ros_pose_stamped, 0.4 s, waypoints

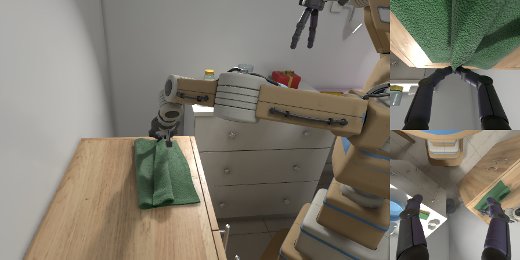R 297 30 1176, 0 10 -99, 6 99 10, 126, tips 0 -74 146, 0 74 147. L 626 295 836, 49 -36 -80, 60 80 0, 2, tips 0 8 145, 0 -10 146. Camera 76 870 1304, 51 -71 -48, -80 -60 5
right_pose: {position: {x: 0.2972, y: 0.0299, z: 1.1756}, orientation: {x: -0.029, y: -0.998, z: -0.052, w: 0.001}}
right_gripper: {position: 0.1261}
right_thumb: {thumb_x: 0.0000, thumb_y: -0.0744, thumb_z: 0.1461}
right_index: {index_x: 0.0000, index_y: 0.0736, index_z: 0.1467}
left_pose: {position: {x: 0.6264, y: 0.2954, z: 0.8360}, orientation: {x: 0.299, y: 0.899, z: -0.099, w: 0.303}}
left_gripper: {position: 0.0015}
left_thumb: {thumb_x: 0.0000, thumb_y: 0.0080, thumb_z: 0.1452}
left_index: {index_x: 0.0000, index_y: -0.0101, index_z: 0.1460}

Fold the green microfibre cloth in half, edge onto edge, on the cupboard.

right_pose: {position: {x: 0.2971, y: 0.0299, z: 1.1756}, orientation: {x: -0.029, y: -0.998, z: -0.052, w: 0.001}}
left_pose: {position: {x: 0.6260, y: 0.2954, z: 0.8358}, orientation: {x: 0.299, y: 0.899, z: -0.099, w: 0.303}}
left_gripper: {position: 0.0411}
left_thumb: {thumb_x: 0.0000, thumb_y: 0.0302, thumb_z: 0.1456}
left_index: {index_x: 0.0000, index_y: -0.0291, index_z: 0.1465}
